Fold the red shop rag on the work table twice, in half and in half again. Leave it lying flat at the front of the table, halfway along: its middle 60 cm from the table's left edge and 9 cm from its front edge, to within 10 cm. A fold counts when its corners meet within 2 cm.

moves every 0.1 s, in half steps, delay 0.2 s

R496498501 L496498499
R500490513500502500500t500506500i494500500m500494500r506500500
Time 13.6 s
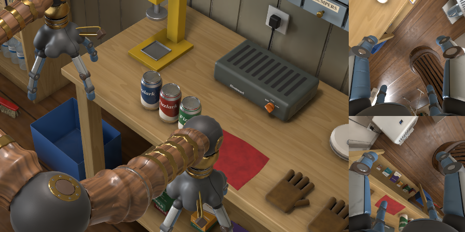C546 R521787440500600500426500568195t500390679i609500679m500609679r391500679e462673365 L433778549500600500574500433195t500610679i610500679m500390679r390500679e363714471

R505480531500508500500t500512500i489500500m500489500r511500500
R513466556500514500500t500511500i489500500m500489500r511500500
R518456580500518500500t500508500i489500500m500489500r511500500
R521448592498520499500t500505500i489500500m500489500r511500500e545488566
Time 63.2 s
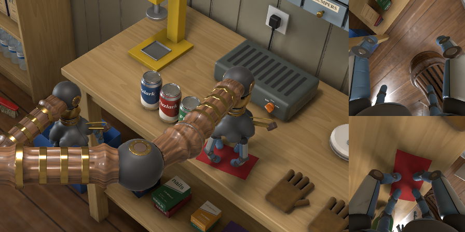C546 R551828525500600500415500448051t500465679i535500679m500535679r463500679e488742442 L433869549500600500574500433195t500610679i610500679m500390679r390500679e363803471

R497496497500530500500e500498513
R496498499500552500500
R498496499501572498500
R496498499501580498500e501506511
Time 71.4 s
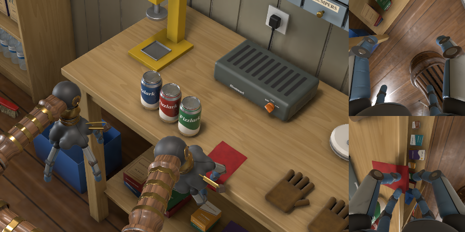C546 R531831501534585541408538498050t500465679i535500678m500535679r465500679e470758376 L433868549500600500574500433195t500610679i610500679m500390679r390500679e363803472

R499508502530500478500
R503510505528500475500
R504508507528500475500
R505508510528500477500
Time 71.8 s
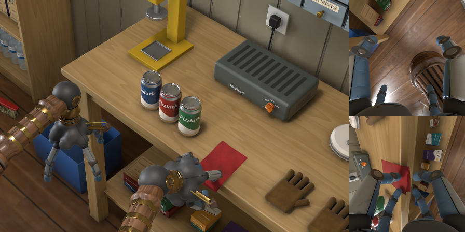C546 R531833502547567558415552508050t500465679i535500678m500535679r465500679e457775366 L433868549500600500574500433195t500610679i610500679m500390679r390500679e363803472

R505506512527500481500
R502496507516500488500
R499486502506500493500
R498486499
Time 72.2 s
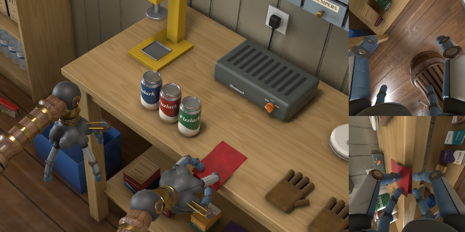C546 R533834505556546569425563519050t500465679i535500678m500535679r465500679e442794365 L433869549500600500574500433195t500610679i610500679m500390679r390500679e363803472

R498494499
hold
hold
R496498499502500499500t500498501i502500501m500502500r498500500
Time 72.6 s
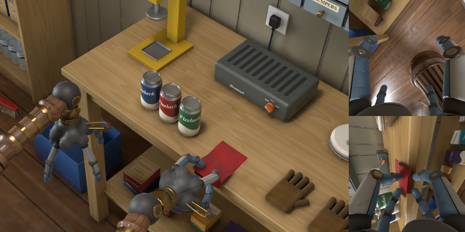C546 R533832505557542571426564521050t500465679i535500678m500535679r465500679e440795365 L433869549500600500574500433195t500610679i610500679m500390679r390500679e363803472

R493498496506500495500t500493501i508500501m500508500r492500500
R490500491509500492500t500487500i513500500m500513499r487500499
R488502490514500489500i511500500m500511500r488500500
R490504491517500486500m500507500
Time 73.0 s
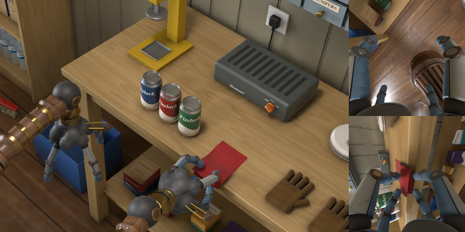C546 R533832504558539572428565523060t500460679i540500679m500539679r461500679e438797365 L433869549500600500574500433195t500610679i610500679m500390679r390500679e363803472

R494504492519502485500r497500500e459534504
R496504493517502486500e482512499
R497504497512500489500e497500497
R494504500508498494500e502498499
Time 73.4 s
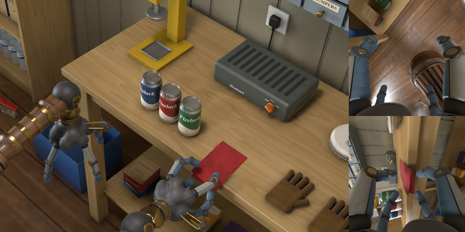C546 R532833502562524575435569532077t500452679i548500679m500548679r452500679e428805365 L433868549500600500574500433195t500610679i610500679m500390679r390500679e363803472

hold
R496498501
hold
hold
